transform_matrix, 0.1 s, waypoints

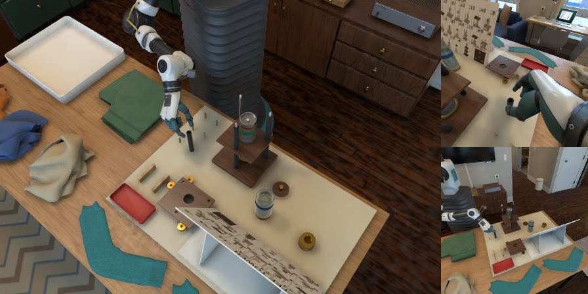R 476 -453 141, 43 24 -87, 49 -87 0, 23, tips 15 20 124, 15 73 126, 6 43 74, -10 40 66, -22 40 59. Base. Camera 1237 -745 1199, -49 27 -83, 53 85 -3
matrix: 0.755 0.491 0.434 0.476 0.427 -0.871 0.242 -0.453 0.497 0.002 -0.868 0.141; gripper: 0.023; thumb: 0.015 0.020 0.124; index: 0.015 0.073 0.126; middle: 0.006 0.043 0.074; ring: -0.010 0.040 0.066; little: -0.022 0.040 0.059
base: 0.000 0.000 0.000

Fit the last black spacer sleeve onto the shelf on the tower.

matrix: 0.755 0.489 0.437 0.476 0.429 -0.872 0.234 -0.452 0.496 0.011 -0.868 0.120; middle: 0.006 0.045 0.073
base: 0.000 0.000 0.001
